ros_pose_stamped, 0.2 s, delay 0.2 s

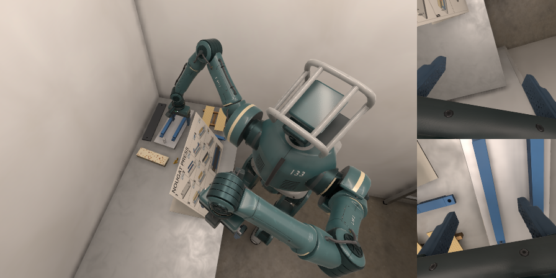R 78 -593 85, 3 1 -100, 38 -93 0, 85. L 416 -28 455, 0 0 -100, 0 100 0, 110. Base. Camera 549 47 1073, -41 -37 -83, -67 74 0
right_pose: {position: {x: 0.0778, y: -0.5935, z: 0.0854}, orientation: {x: -0.981, y: -0.192, z: -0.016, w: 0.002}}
right_gripper: {position: 0.0854}
left_pose: {position: {x: 0.4155, y: -0.0279, z: 0.4548}, orientation: {x: 0.000, y: -1.000, z: 0.000, w: 0.000}}
left_gripper: {position: 0.1100}
base: {forward: 0.0000, left: 0.0000, turn_left: 0.000}

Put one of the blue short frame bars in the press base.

right_pose: {position: {x: 0.0586, y: -0.5488, z: 0.0977}, orientation: {x: -0.976, y: -0.206, z: -0.069, w: 0.015}}
right_gripper: {position: 0.1099}
left_pose: {position: {x: 0.4153, y: -0.0278, z: 0.4549}, orientation: {x: 0.000, y: -1.000, z: 0.000, w: 0.000}}
base: {forward: -0.0001, left: 0.0002, turn_left: 0.000}
